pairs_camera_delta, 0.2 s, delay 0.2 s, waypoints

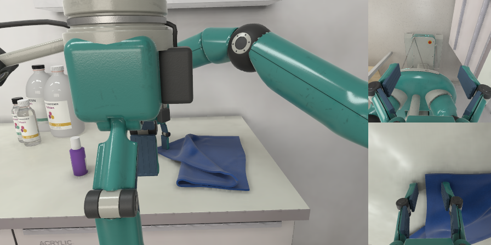R -77 75 776, 5 94 33, 71 -26 65, 41. L -38 70 214, 3 95 32, -1 -32 95, 96. Camera 1232, -3 -95 -32

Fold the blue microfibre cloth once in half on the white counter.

R: position x=+4 y=-1 z=+3 rotation rx=-0.1 ry=-0.5 rz=-0.1 grip=-15 | L: position x=+0 y=-1 z=+0
